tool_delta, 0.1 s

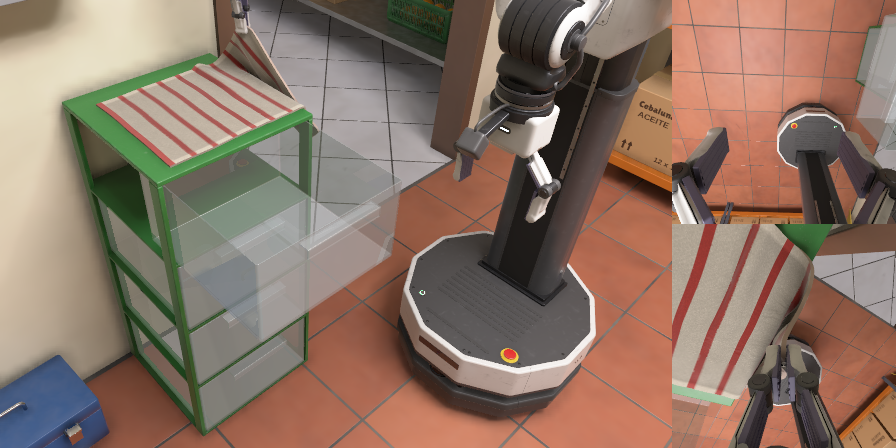R -184 567 1331, 5 99 15, 25 -15 96, 5. L 220 467 606, 0 100 0, -69 0 72, 96. Camera 1580, 3 65 76, 100 -4 0

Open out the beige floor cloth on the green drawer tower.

R502562521491499489502 L501500500500500500500
